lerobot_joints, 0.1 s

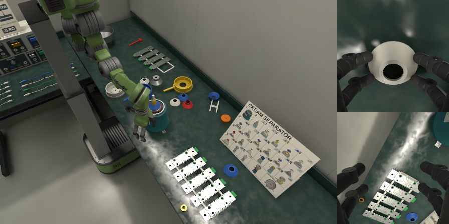R joints 90 -9 81 38 126 140 5, 81 -642 1052, 0 0 -100, 86 51 0, 79, tips 19 -47 147, 18 48 147, -18 48 147, -18 -48 147. L joints 67 -18 23 82 147 106 -31, 198 473 797, 0 0 -100, 34 94 0, 55, tips 19 35 139, 18 -35 140, -18 -35 140, -18 36 140. Torso joints 837. Base. Camera -152 -1212 1919, 35 54 -77, 83 -56 -2
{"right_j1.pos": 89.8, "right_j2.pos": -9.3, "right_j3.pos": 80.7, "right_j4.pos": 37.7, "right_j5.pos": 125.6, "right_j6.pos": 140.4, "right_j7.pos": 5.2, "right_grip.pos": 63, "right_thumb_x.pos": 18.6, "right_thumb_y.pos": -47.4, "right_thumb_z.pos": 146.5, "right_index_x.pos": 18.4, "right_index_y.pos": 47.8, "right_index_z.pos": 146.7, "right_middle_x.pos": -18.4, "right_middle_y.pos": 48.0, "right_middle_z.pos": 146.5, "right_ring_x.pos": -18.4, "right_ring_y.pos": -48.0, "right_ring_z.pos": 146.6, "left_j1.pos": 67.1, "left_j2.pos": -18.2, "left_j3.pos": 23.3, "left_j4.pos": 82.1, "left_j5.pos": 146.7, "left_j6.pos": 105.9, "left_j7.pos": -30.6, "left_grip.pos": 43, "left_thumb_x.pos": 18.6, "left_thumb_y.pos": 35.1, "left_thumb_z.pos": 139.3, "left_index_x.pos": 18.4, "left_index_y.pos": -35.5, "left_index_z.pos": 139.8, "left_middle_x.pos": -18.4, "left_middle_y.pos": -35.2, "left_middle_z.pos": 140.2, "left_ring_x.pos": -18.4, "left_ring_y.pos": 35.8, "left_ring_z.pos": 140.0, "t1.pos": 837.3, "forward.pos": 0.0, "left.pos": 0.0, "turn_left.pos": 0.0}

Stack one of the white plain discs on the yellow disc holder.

{"right_j1.pos": 89.8, "right_j2.pos": -9.3, "right_j3.pos": 80.7, "right_j4.pos": 37.8, "right_j5.pos": 125.6, "right_j6.pos": 140.4, "right_j7.pos": 5.2, "right_grip.pos": 62, "right_thumb_x.pos": 18.6, "right_thumb_y.pos": -47.2, "right_thumb_z.pos": 146.5, "right_index_x.pos": 18.4, "right_index_y.pos": 47.7, "right_index_z.pos": 146.8, "right_middle_x.pos": -18.4, "right_middle_y.pos": 47.7, "right_middle_z.pos": 146.5, "right_ring_x.pos": -18.4, "right_ring_y.pos": -47.7, "right_ring_z.pos": 146.6, "left_j1.pos": 67.2, "left_j2.pos": -17.9, "left_j3.pos": 23.0, "left_j4.pos": 81.7, "left_j5.pos": 146.9, "left_j6.pos": 105.3, "left_j7.pos": -30.4, "left_grip.pos": 31, "left_thumb_x.pos": 18.6, "left_thumb_y.pos": 32.6, "left_thumb_z.pos": 139.2, "left_index_x.pos": 18.4, "left_index_y.pos": -30.4, "left_index_z.pos": 139.0, "left_middle_x.pos": -18.4, "left_middle_y.pos": -30.3, "left_middle_z.pos": 139.6, "left_ring_x.pos": -18.4, "left_ring_y.pos": 29.7, "left_ring_z.pos": 138.9, "t1.pos": 837.3, "forward.pos": -0.1, "left.pos": 0.0, "turn_left.pos": 0.0}
